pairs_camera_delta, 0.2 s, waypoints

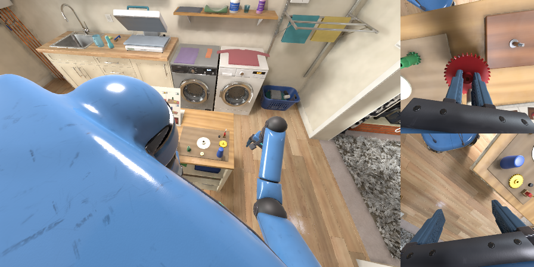R 303 93 721, 0 56 83, -67 -61 41, 94. L -204 34 954, 1 56 83, -89 -38 27, 21. Base. Camera 886, 0 -56 -83

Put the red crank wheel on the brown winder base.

R: position x=+0 y=+0 z=+0 | L: position x=-49 y=+5 z=-15 rotation rx=+0.0 ry=-0.2 rz=+0.7 grip=-10 | base forward=+0 left=+0 turn_left=+0.0
